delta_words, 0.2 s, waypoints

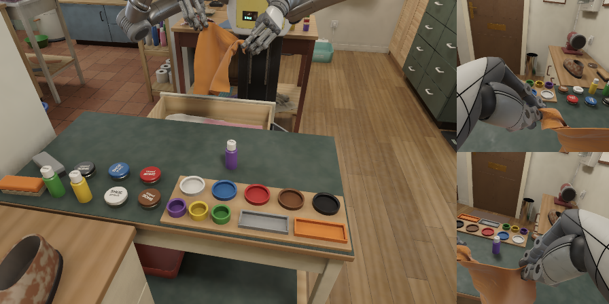R -80 264 965, 32 90 -29, -31 -19 -93, 0, tips 17 42 136, 27 53 136, 6 54 137, -11 52 131. L 59 312 902, -65 72 -23, -15 17 97, 0, tips 19 -52 133, 29 -58 137, 6 -44 131, -11 -51 131. Base. Camera 1376, 0 63 78, 100 0 0

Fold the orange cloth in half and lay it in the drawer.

R right 1 up 10 away 1 tipaway 2 ccw 2 tipleft 5t502517495i496491497m500494497r500500500 L right 1 down 7 away 3 tipaway 1 cw 4 tipleft 4t503474486i491523490m500501499r500499500 B500500500
